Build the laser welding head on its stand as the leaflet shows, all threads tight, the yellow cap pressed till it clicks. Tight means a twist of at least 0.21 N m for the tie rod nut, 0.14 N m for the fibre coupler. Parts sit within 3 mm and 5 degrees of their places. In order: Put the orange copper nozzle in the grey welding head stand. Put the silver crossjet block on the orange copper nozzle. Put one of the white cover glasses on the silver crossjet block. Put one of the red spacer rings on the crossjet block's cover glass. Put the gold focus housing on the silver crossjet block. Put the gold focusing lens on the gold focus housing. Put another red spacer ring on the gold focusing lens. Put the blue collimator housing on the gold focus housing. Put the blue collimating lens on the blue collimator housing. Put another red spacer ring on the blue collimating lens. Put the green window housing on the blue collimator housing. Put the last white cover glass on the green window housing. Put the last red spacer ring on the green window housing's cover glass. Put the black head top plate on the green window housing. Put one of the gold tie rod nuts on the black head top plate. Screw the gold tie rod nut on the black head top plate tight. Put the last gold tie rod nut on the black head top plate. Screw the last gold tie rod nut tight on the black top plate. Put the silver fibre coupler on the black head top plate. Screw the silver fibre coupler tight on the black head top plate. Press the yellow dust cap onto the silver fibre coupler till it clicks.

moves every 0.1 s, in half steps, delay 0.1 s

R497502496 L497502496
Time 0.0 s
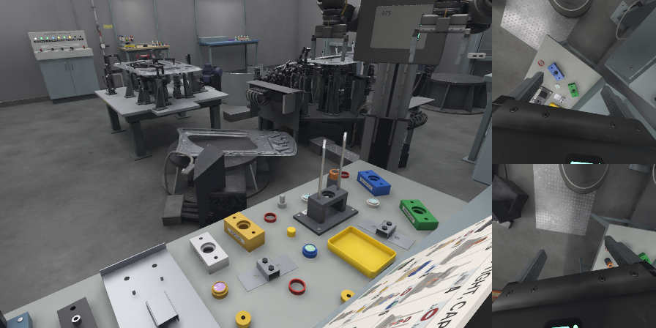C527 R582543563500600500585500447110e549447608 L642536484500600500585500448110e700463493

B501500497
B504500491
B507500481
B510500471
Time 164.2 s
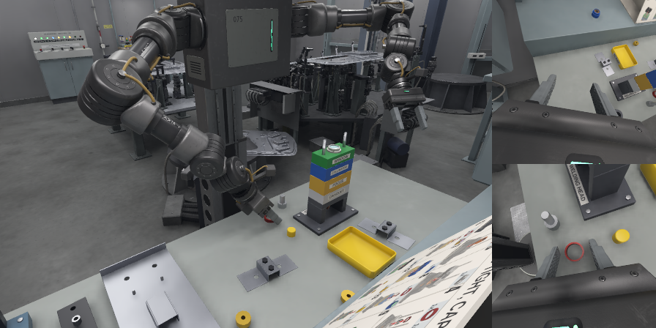C527 R517630424553579530550500413056e437532398 L625580461509570429401500487066e647507566

hold
hold
hold
R500500502
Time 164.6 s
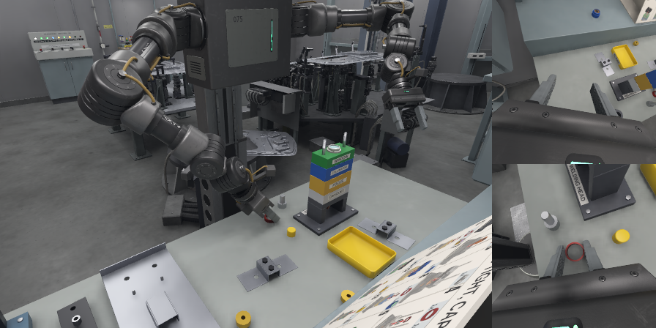C527 R517630424553579530550500413035e437532398 L625580461509570429401500487066e647507566

hold
hold
hold
R503486504
R503470505
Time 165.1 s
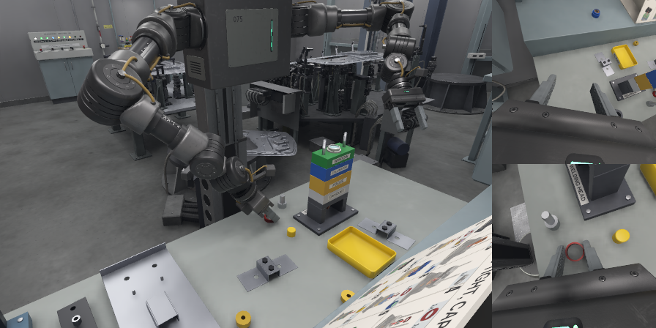C527 R517630424553579530550500413035e437532398 L625580461509570429401500487066e647507566

R506456509500498500500
R507454515502496500500
R509460514500496500500
R509472512500496502500e491480498
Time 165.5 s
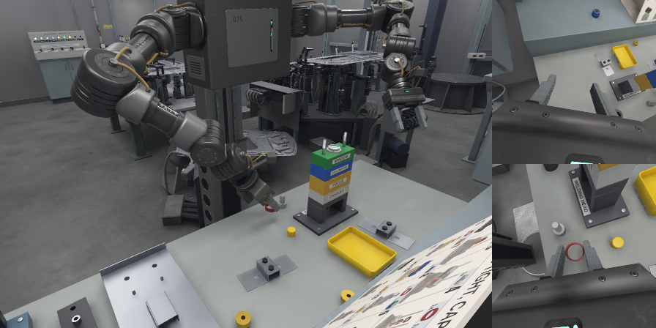C527 R518621426553579531551500414035e435527397 L625580461509570429401500487066e647507566

R508486509e487484499
Re486494501
hold
hold
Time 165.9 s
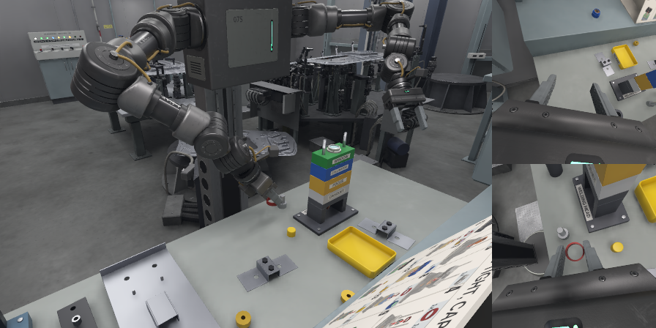C527 R519618427552579532552501415035e436524396 L625580461509570429401500487066e647507566

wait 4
R502502502
hold
hold
R509484512500498500500
R516462525500496500500
R524438536500492500500
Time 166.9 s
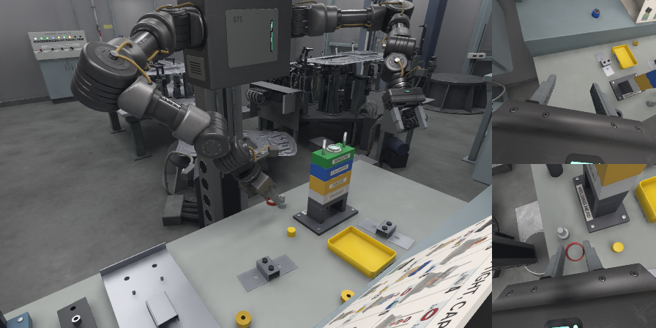C527 R519617428552579532552500415035e436524396 L625580461509570429401500487066e647507566

R533420542500490500500
R543410542500488500500e517444492
R551408536500486500500
R559406529500486500500
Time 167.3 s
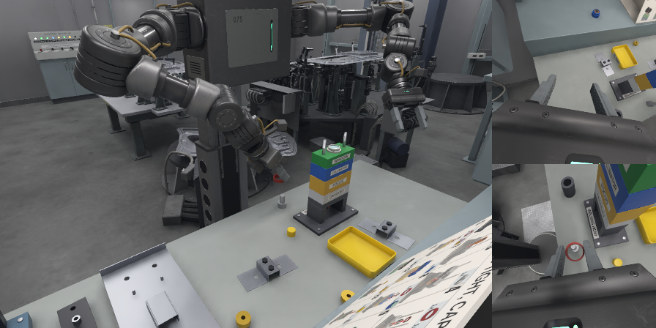C527 R525601435550579535558500418035e442515395 L625580461509570429401500487066e647507566

R561406520500488502500
R566410511500488502500
R570410504500488500500e536436507
R572418493500488500500
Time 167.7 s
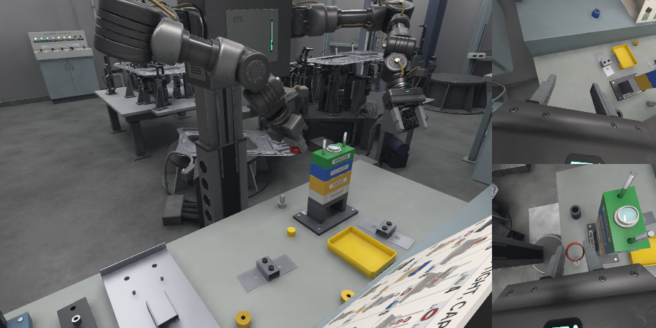C527 R538581439546579540565500424035e454502394 L626580461509570429401500487066e647507566

R569432479500488500500
R561456467500490500500
R550480457500492498500
R538510457500494498500
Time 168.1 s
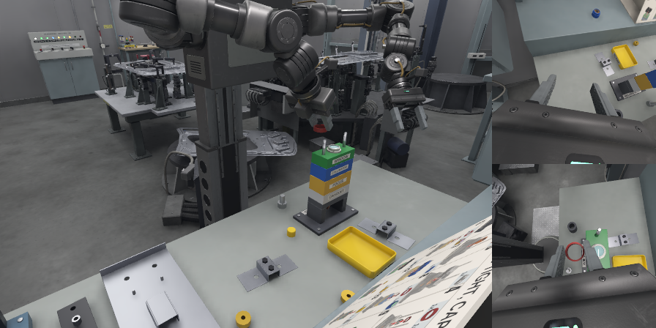C527 R551566436543579544571500430035e465492397 L626580461509570429401500487066e647507566

R529530463500494500500
R520540477
R512540491
R504528499
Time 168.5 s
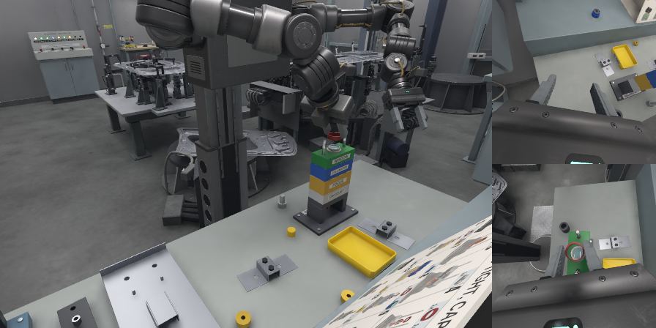C527 R558570428541579546574501433035e472494398 L625580461509570429401500487066e647507566

R500512500
R500504500
hold
hold
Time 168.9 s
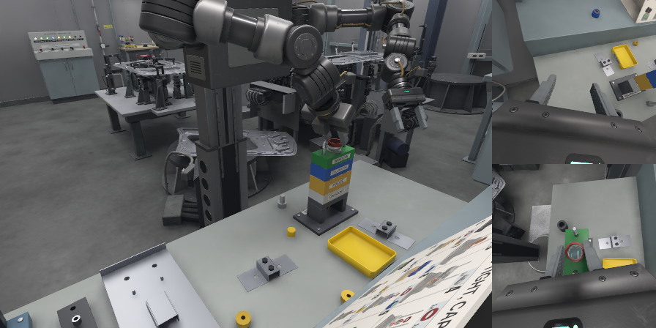C527 R558574428541579546574500433035e472497398 L625580461509570429401500487066e647507566

hold
R500504502
R498508502
R498512500
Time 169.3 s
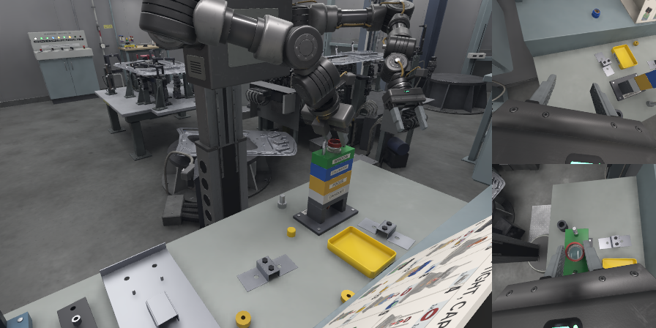C527 R558574428541579546574500433035e472497398 L626580461509570429401500487066e647507566

R500516500
R502514500
R502512502
hold
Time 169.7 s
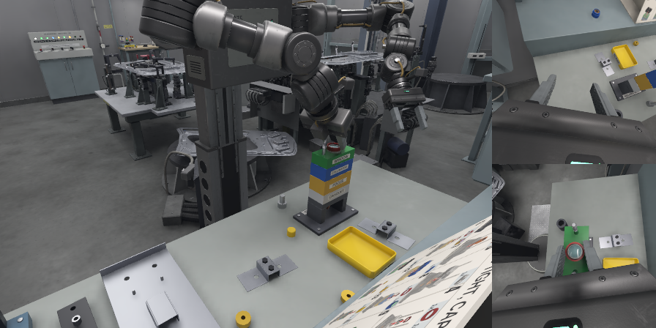C527 R557577427541579546574500433035e472498397 L625580461509570429401500487066e647507566

hold
R502504502498500500515
R502504502500500500506
hold
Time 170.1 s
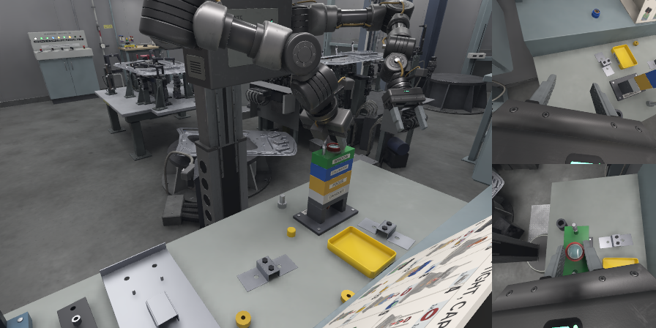C527 R557577427541579545574500433035e472498397 L625580461509570429401500487066e647507566

hold
hold
hold
R502478502
R500458500498500500535
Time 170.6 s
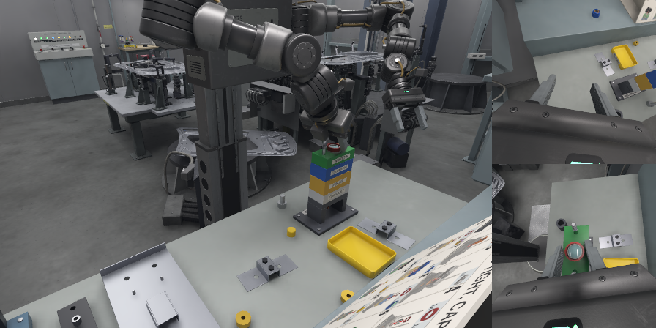C527 R558577427541579546574500433041e472499397 L625580461509570429401500487066e647507566

R496452499498502500500
R489462494498506502500
R472480481498510502500
R453504469499516504500e422492490
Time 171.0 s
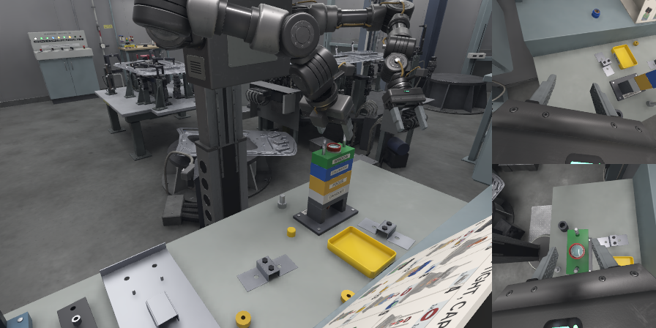C527 R556568426542580543572500430076e467492397 L626580461509570429401500487066e647507566

R434524457497524505500
R418534450495530505500
R411538447495532505500
R411540445495532507500
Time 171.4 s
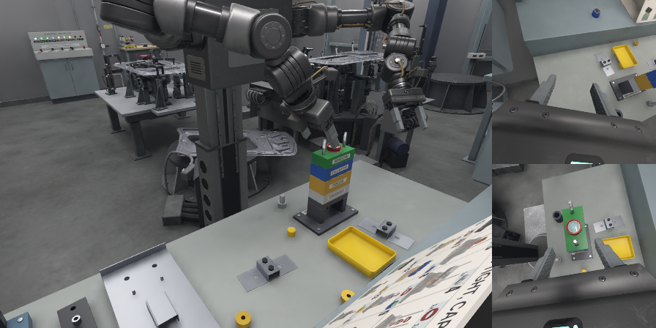C527 R543571418546581535560500420076e454493395 L626580461509570429401500487066e647507566

R412538441496534509500
R412536441498534509500
R412538439498532509500e395518516
R412538439498532509500e404516520
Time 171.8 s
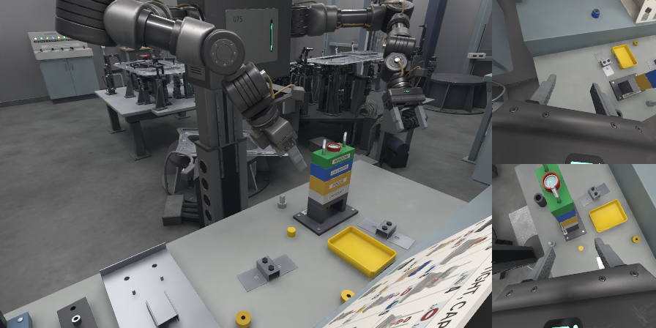C527 R524579405549585521539500408076e435497396 L625580461509570429401500487066e647507566

R410536441497534507500e407522525
R408538442498534509500e410526527
R408536442498532509500e418524529
R406538442498534509500e421518531
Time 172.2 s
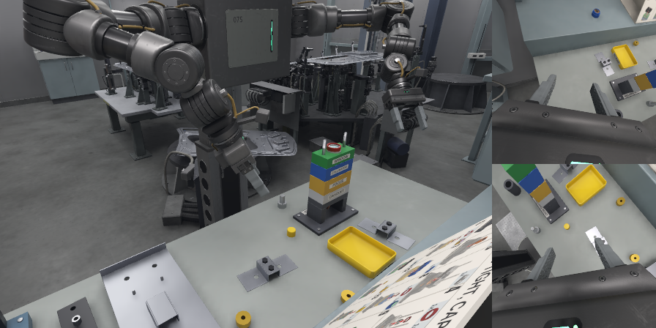C527 R505586392548587508516500401076e418500400 L625580461509570429401500487066e647507566

R403538445500534508500
R403536445500532508500
R403538445500532510500
R408538442500534508500
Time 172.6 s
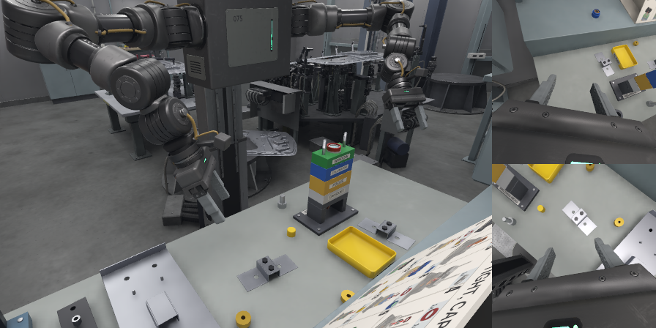C527 R484594379543590497492500400076e405504405 L626580461509570429401500487066e647507566

R410536441502534508500
R410536443502534508500
R410534443502534508500
R409536443502534508500
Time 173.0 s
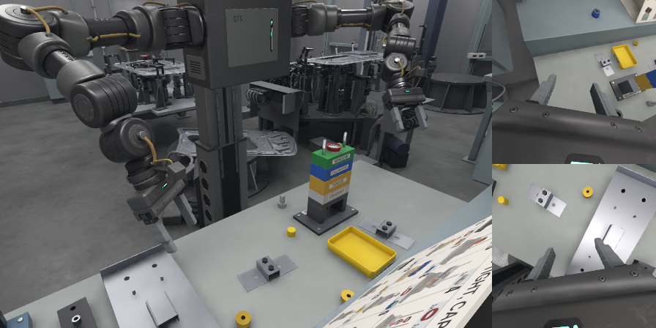C527 R464602366536592488468500405076e398507409 L625580461509570429401500487066e647507566

R408536442504532507500
R410538443504532507500
R409538445504534507500
R409536447504534507500
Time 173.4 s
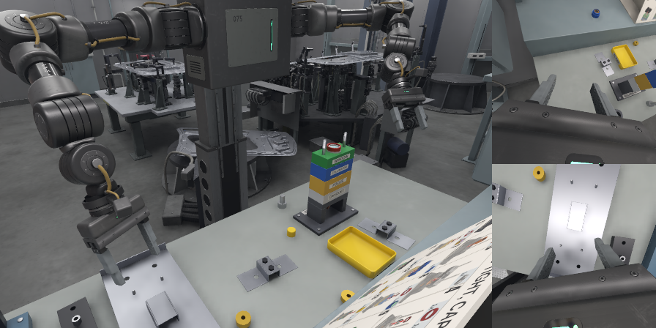C527 R445610354528594483446501416076e396510410 L625580461509570429401500487066e647507566

R412532451504530507500
R420528458503528505500
R438522466503522505500
R461514478503516504500
